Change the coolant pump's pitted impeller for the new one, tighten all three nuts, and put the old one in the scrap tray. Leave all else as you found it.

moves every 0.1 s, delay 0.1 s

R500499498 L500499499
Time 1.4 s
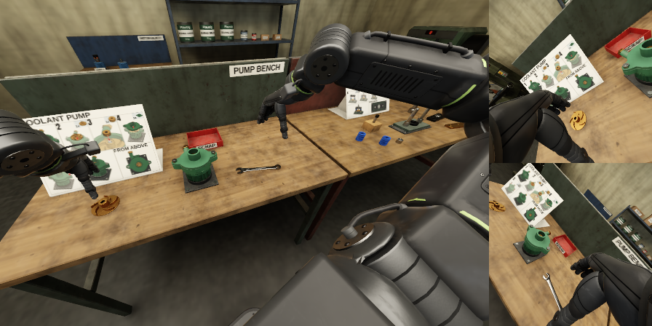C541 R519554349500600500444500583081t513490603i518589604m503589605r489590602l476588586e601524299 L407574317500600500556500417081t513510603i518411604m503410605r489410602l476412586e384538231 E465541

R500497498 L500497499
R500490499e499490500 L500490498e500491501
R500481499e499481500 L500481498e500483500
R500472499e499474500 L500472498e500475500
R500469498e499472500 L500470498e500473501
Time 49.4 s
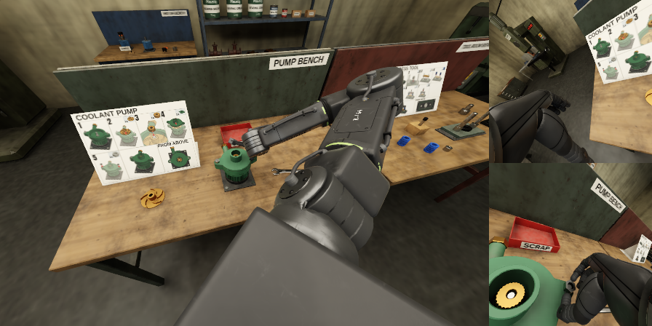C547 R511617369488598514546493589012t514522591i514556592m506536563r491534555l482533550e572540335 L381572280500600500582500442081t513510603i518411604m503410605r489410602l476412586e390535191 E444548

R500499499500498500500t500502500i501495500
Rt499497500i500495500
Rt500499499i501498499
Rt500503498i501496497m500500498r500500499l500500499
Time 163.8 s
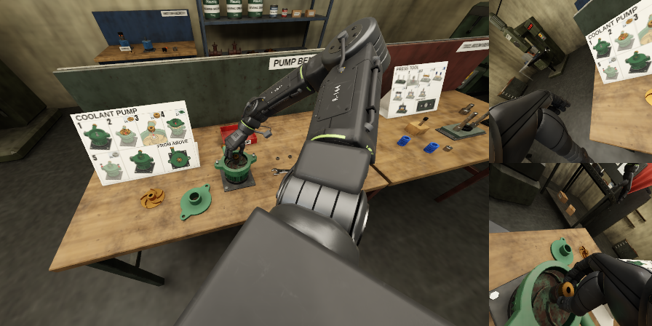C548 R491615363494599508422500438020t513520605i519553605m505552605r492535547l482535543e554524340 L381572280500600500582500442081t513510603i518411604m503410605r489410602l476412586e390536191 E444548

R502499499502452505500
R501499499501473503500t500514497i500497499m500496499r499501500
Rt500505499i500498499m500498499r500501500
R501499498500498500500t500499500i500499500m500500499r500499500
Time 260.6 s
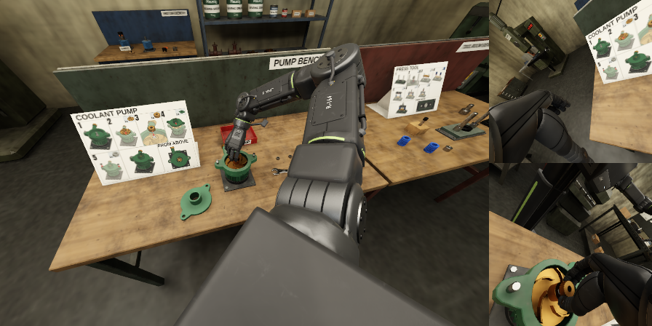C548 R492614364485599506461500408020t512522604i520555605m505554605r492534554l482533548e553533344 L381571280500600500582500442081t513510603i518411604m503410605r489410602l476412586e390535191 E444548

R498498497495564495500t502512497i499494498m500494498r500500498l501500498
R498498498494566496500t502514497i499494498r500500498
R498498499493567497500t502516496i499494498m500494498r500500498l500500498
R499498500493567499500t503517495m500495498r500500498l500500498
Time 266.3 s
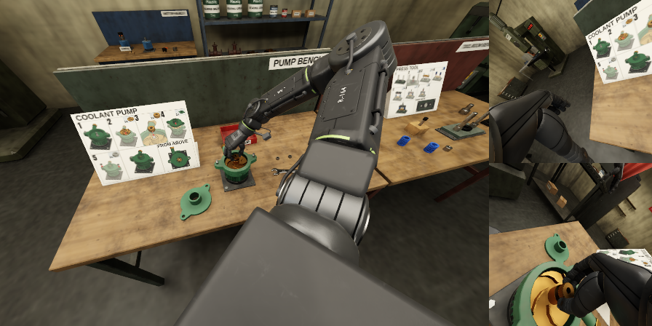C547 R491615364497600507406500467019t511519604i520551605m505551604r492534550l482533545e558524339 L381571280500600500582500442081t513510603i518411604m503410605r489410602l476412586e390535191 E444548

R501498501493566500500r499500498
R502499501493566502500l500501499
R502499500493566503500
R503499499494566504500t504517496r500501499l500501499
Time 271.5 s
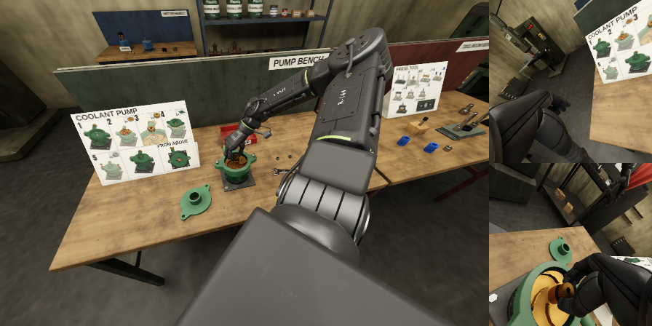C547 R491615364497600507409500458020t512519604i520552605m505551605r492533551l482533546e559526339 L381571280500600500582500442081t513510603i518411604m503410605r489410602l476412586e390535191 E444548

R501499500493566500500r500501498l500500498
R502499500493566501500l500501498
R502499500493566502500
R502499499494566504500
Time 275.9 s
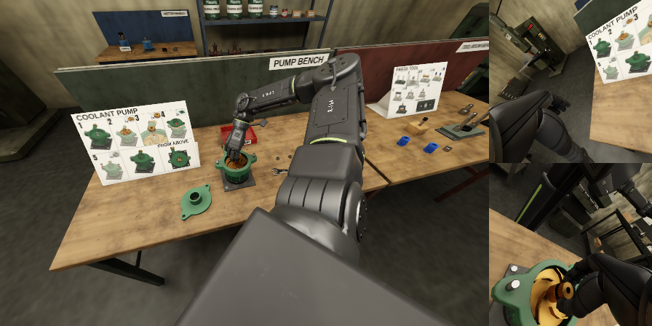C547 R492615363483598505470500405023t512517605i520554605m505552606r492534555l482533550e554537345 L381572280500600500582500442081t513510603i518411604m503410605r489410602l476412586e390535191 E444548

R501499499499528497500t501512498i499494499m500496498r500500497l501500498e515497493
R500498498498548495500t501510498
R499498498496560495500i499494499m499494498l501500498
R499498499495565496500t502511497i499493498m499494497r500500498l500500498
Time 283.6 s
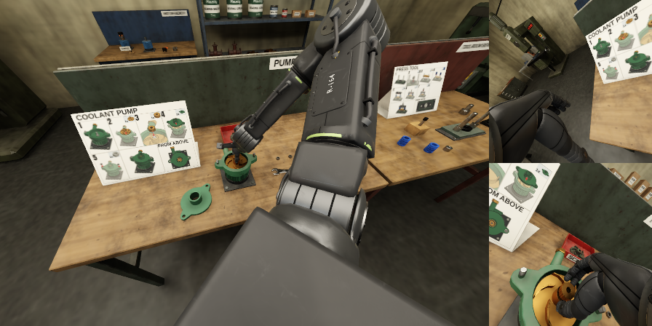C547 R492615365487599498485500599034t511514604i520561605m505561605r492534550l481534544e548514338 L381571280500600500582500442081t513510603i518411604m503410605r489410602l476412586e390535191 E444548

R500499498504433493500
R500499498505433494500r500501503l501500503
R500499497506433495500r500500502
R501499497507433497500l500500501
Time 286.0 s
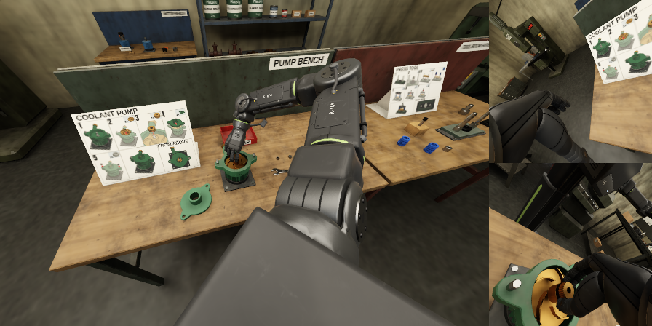C547 R492615363483598505470500405023t513518605i520554605m505553606r492533555l482533550e556539345 L381572280500600500582500442081t513510603i518411604m503410605r489410602l476412586e390535191 E444548

R500498499499524498500t500505499i499497500m500498499e513498494
R499498499498544496500t500510498i499494499m500496497r500501499l500500499e518486489
R498499499496559495500t501514497i499492498m500494496r500500497l500500498
R499499499495565495500t502515497i499492498m500493497
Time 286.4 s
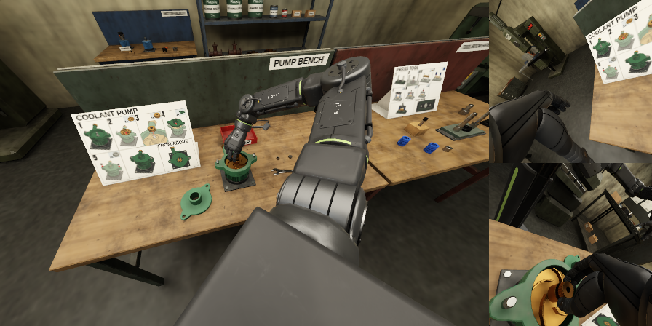C547 R491615364490599508435500424020t512520604i520553605m505552605r492534554l482533549e560535341 L381572280500600500582500442081t513510603i518411604m503410605r489410602l476412586e390535191 E444548

R500498499494566496500t502516496i499492498r500500498l501500498
R500498500493566497500t503516496r500500498l501501498
R501498500493567499500r500500498
R502499500493567500500t505516496r500500498l500500498
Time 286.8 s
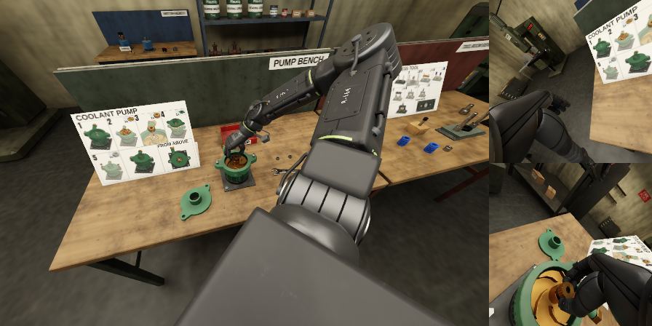C547 R491615364499600505402500481019t511520604i520552605m505551605r492534552l483533547e560524338 L381572280500600500582500442081t513510603i518411604m503410605r489410602l476412586e390535191 E444548

R502499500493567502500
R502499500493566503500t505515496r500500498l500500498
R503499499494566504500
R503499499495566505500
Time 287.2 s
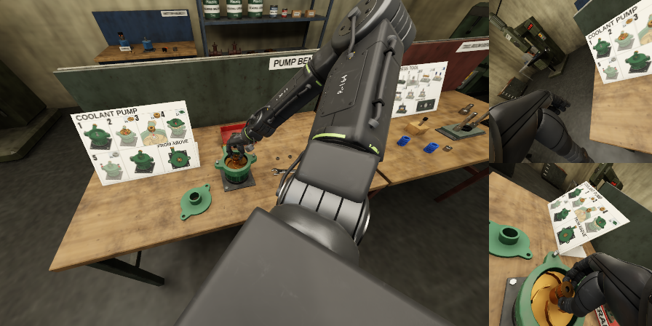C547 R492615365496600496423500564019t512520604i521553605m505551605r492534549l482533544e553512335 L381572280500600500582500442081t513510603i518411604m503410605r489410602l476412586e390535191 E444548

R503499498496566506500i498492497r499501499l500501499
R503499497497566506500e484509511
R502499496498566507500e484517515
R501499496500561506500t504516496m500496498r500501499l500501499e484521517
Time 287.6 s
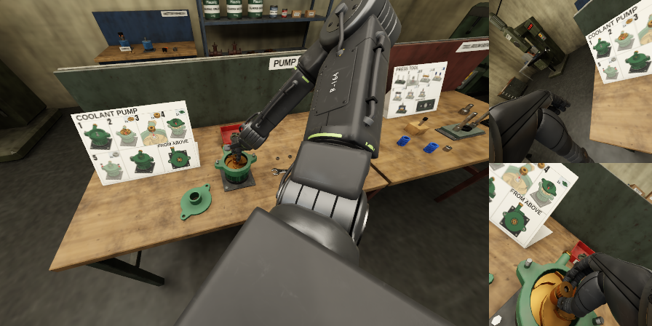C547 R493615366488599498481500598019t512520604i520552605m505550605r491534548l482534544e549512337 L381571280500600500582500442081t513510603i518411604m503410605r489410602l476412586e390535191 E444548

R501499496500543504500e488517513
R500499497500523502500t503512497i499494498m500497499
R499499498500508501500t501503500i500498500m500499500
R499499498500501501500t500499500i500501500m500501500r500499501l500499501
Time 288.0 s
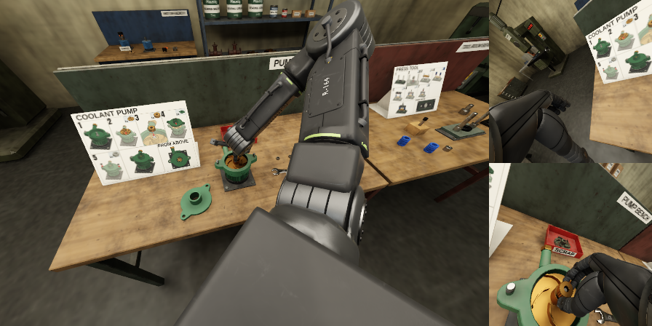C547 R493615365484599505528500596019t512520604i520553605m505551605r492535547l482535543e546517341 L381571280500600500582500442081t513510603i518411604m503410605r489410602l476412586e391535191 E444548

R499499498500498501500t500498500i500501500m500501500
R499499498500493500500t500498500i500502500m500502500
R499499500500474497500t500498500i500502500m500502500e506490493
R498499500500455495500t500495500i500508500m500509500r500500501l501500501e508482488
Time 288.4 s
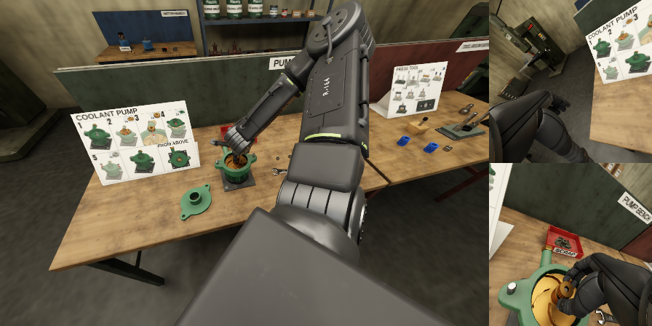C547 R493615365484599503519500598025t512517605i521555606m505554605r492534548l482534544e546517340 L381571280500600500582500442081t513510603i518411604m503410605r489410602l476412586e390535191 E444548

R498499500501441493500t501494500i499509500m500513500r500500502l501498502
R499499499502435493500t501497500m500510500r500501504l501498503
R500499498503433493500r500500503l500499504
R500498498504433494500t500501500
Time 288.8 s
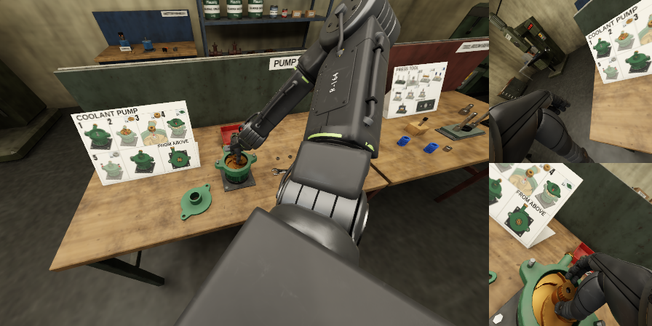C547 R492615365492600496450499586039t513513605i520564606m505565605r492534552l482532547e551512336 L381572280500600500582500442081t513510603i518411604m503410605r489410602l476412586e390535191 E444548

R500499497506433495500r500500502l500500502
R500499497507433496500
R501499497507433497500r500500502l500500501
R501499497507433498500r500500502e515529508
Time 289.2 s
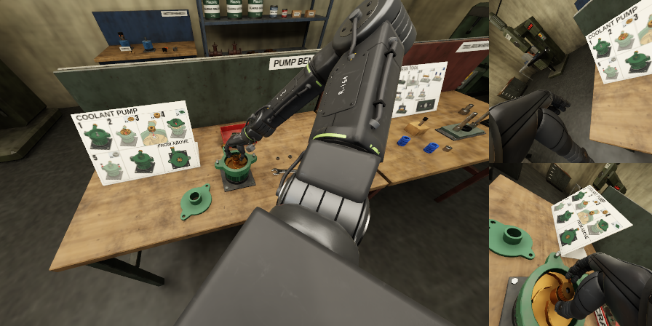C547 R491615365499600500406499535039t513514605i520564606m505565605r492534553l482532549e556514335 L381572280500600500582500442081t513510603i518411604m503410605r489410602l476412586e390535191 E444548

R502499497507433500500l500500501
R502500497508433501500
R503500498507433503500
R502499498506433504500
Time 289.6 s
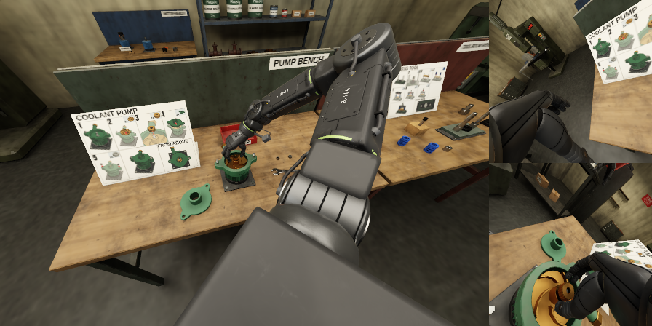C547 R491615364497600507409500458038t513514605i520564606m505565605r492534555l482532550e560524338 L381571280500600500582500442081t513510603i518411604m503410605r489410602l476412586e390535191 E444548

R503499499505434505500e491545516
R505499500504439505500
R505499500502458504500
Rt500503500i500496500m500497500
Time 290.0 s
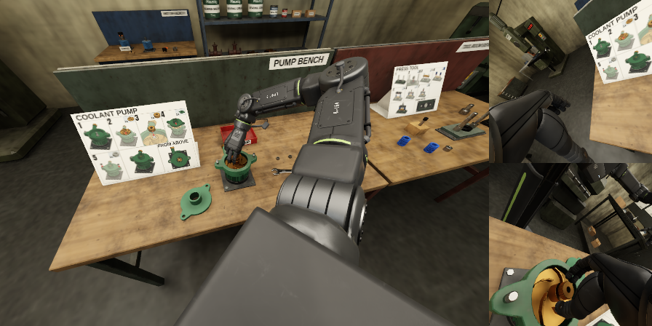C547 R492615364486599507462501407038t513514605i520564606m505565605r492534555l482532550e558538343 L381571280500600500582500442081t513510603i518411604m503410605r489410602l476412586e390535191 E444548

R500499498500494501500t500505500i500494500m500495500
R500499498500501501500t500505500i500494500
R500499498t500505500i500494500m500495500
R500499498500502500500t500504500i500494500m500495500
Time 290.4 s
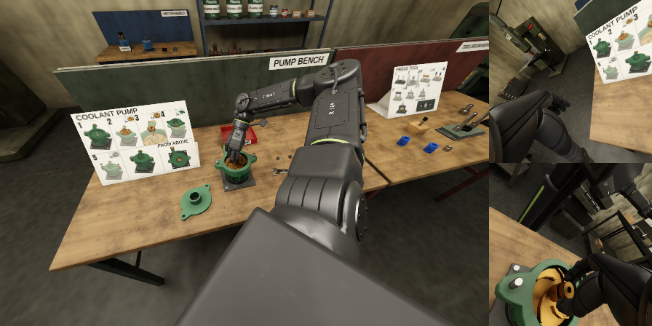C547 R492615364483598505471500404028t513519605i520558606m505560605r492534555l482532550e556539344 L381571280500600500582500442081t513510603i518411604m503410605r489410602l476412586e390535191 E444548

Rt500504500i500494500m500495500
R500499498500501500500t500499500i500493500m500495500
Rt500499500i500499499m500495500
Rm500495500
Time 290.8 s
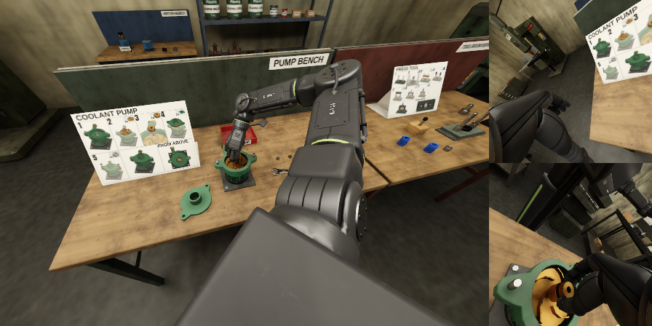C547 R492615363483598505470500405023t513518605i520554606m505554605r492534555l482532550e556539344 L381571280500600500582500442081t513510603i518411604m503410605r489410602l476412586e390535191 E444548

R501499499m500495500
Rt500506499i500495499m500499499
R501499499500512499500t501511498i499492499m500496498r500500499l500501499e507500497
R500499499499532497500t501516496i499490498m500494497r500500497l501500498e515493492
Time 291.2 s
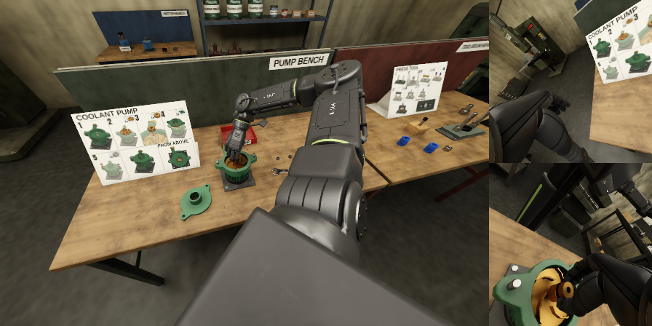C547 R492615364483598505470500405021t513519605i520554605m505553606r492534555l482532550e556540344 L381572280500600500582500442081t513510603i518411604m503410605r489410602l476412586e390535191 E444548

R498499499497551495500t501513497
R498498499495561495500t502514496i498490497m500493497l501500498
R499498500494565496500t502515496r500500498l501500498
R500498500494567497500r500500498
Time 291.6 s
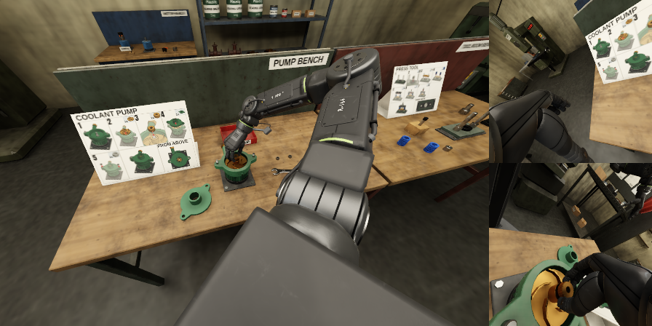C547 R491615364494600508417500444019t512520604i520552606m506551605r492534552l483533547e561530340 L381571280500600500582500442081t513510603i518411604m503410605r489410602l476412586e390535191 E444548

R501498501493567498500m499495498r500500498l500500498
R501499501493567499500
R502499501493566500500r500500498l500500498
R502499501493566502500
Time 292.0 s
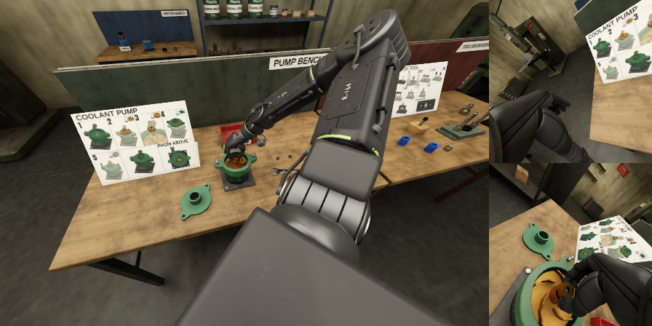C547 R491615364500600502400500509019t511520604i520552606m505552605r492534550l482533545e560520336 L381571280500600500582500442081t513510603i518411604m503410605r489410602l476412586e390535191 E444548

R502499501494566503500
R503499500495566504500t504516496r500501498l500501499
R503499499496566505500
R503499498497566506500
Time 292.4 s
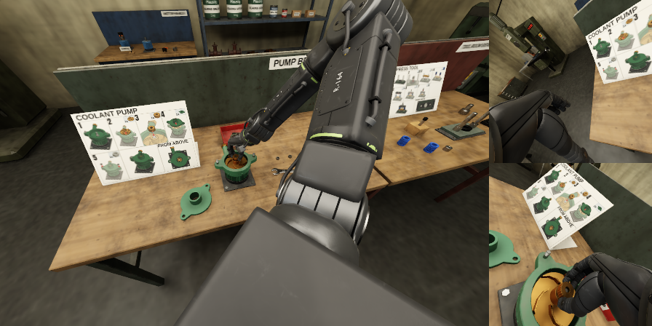C547 R492615365495600496436500577019t512520604i520552606m505551605r492535548l482533544e552511335 L381571280500600500582500442081t513510603i518411604m503410605r489410602l476412586e390535191 E444548

R503500497498566507500e486513513
R503500496499565507500e485520517
R502500496500554506500m500496499r499501499l500501499e486520516
R501499496500534504500
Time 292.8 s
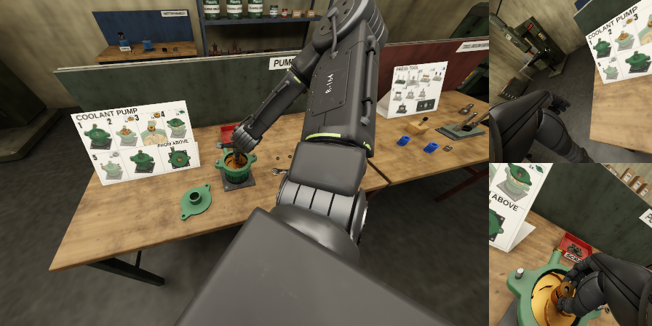C547 R493615365485599502508499600019t512520604i520552606m505551605r492535548l482534544e547514339 L381571280500600500582500442081t513510603i518411604m503410605r489410602l476412586e390535191 E444548

Rt502508498i499495498m500498499
R500499498t500499500i500499500m500499500r501499501l500499501
R500499499500500500500i500501500m500501500l500499501
R499499499500498500500t500498500i500501500m500501500
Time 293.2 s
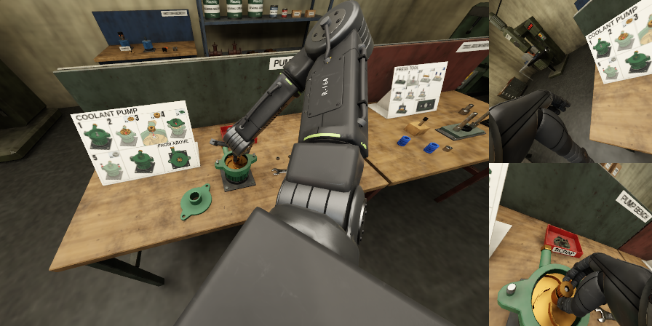C547 R493615365483598505528500596021t512519604i520554606m505552605r492535547l482534543e545518341 L381572280500600500582500442081t513510603i518411604m503410605r489410602l476412586e390535191 E444548

R499499499500486499500t500498500i500502500m500502500
R498499500500466497500t500497500i500502500m500503500e508487491
R498499500500448494500t500493500i499510499m500511500r500500502l501499502
R499498500501438493500t500495500m500511500r499499505l501498502e510481485
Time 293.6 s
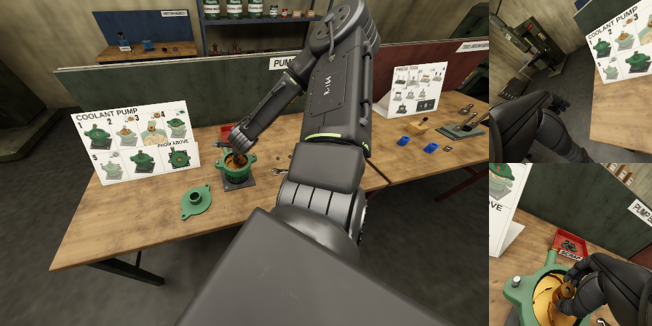C547 R492615365485599501506500600027t512517604i520556606m505555605r492535548l482534544e547516340 L381572280500600500582500442081t513510603i518411604m503410605r489410602l476412586e391535191 E444548

R500498499503434493500t501498500m500508500l500499504
R500498498504433493500i500503500r499500502l500500503
R500499498505433494500r500500502
R500500497506433495500l501500501
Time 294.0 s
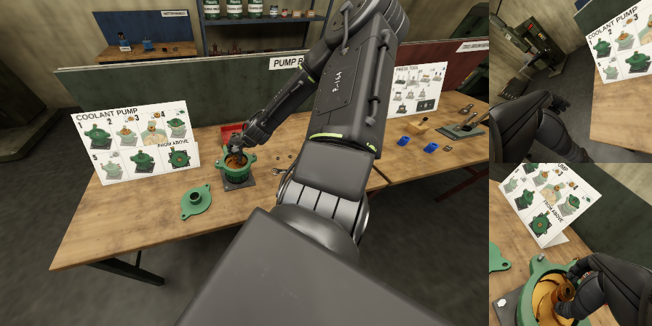C547 R491615365495600496435499576039t513513604i520565605m505565605r492534552l482532548e551511336 L381571280500600500582500442081t513510603i518411604m503410605r489410602l476412586e390535191 E444548

R501500497507433496500r500500502l500500502
R501500496507433498500r500500502
R502499497508433499500e516533509
R501499497508433501500
